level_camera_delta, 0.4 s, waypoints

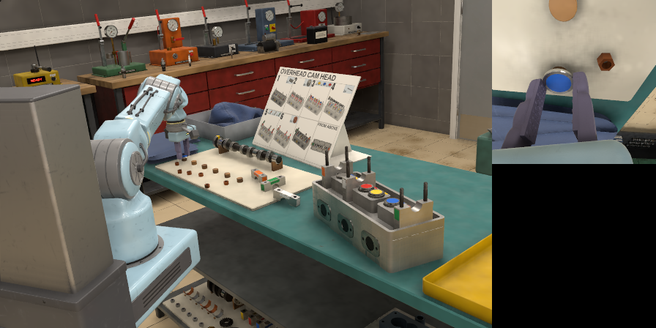R -268 500 1652, 0 100 0, -54 0 -84, 30. Base. Camera 535, -3 32 95, 100 9 0

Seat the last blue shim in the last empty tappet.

R501491499500500500471 B500500500
